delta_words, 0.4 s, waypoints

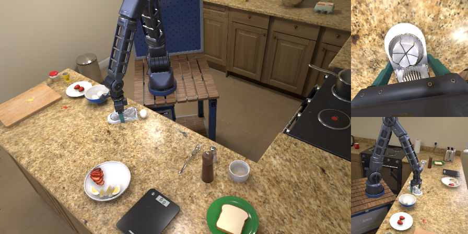R -387 1038 1200, -1 100 0, -19 0 98, 89. Camera 1965, -5 67 74, 100 8 0

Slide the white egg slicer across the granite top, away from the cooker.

R left 105 up 8 near 122 close 10
